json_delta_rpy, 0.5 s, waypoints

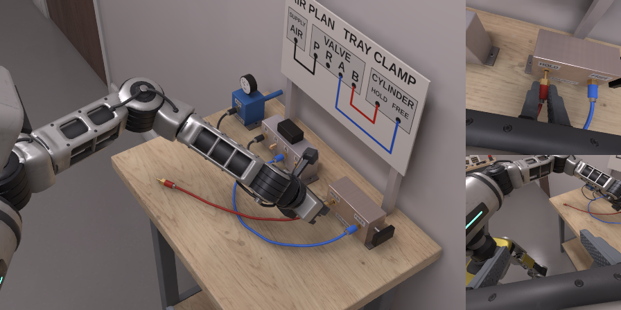R 312 -50 333, -31 84 -45, 93 37 5, 110. L 612 427 53, 54 40 -74, 59 -81 0, 14. Base. Camera 472 -478 1079, -4 72 -70, 100 5 0

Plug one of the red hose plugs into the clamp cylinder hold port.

{"right": {"position": {"x": 0.0, "y": 0.0, "z": 0.1}}, "left": {"position": {"x": 7.2, "y": 5.3, "z": -0.3}, "grip": 0.00}}
